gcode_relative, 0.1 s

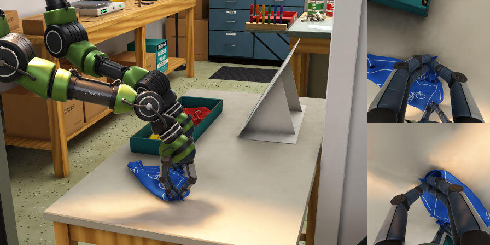R 594 -40 19, -1 0 -100, -99 -12 1, 0, tips 0 -8 146, 12 4 148, -12 4 147. L 536 122 19, -1 0 -100, 99 14 -1, 0, tips 0 8 146, 12 -4 146, -12 -4 147. Base. Camera 1007 -1136 621, -32 89 -34, 94 33 -1

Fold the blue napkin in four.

T1 G91 G1 X0.8 Y-1.5 Z9.0
T2 G91 G1 X4.1 Y-0.1 Z8.7 A0.0 B0.0 C0.5 S0.0
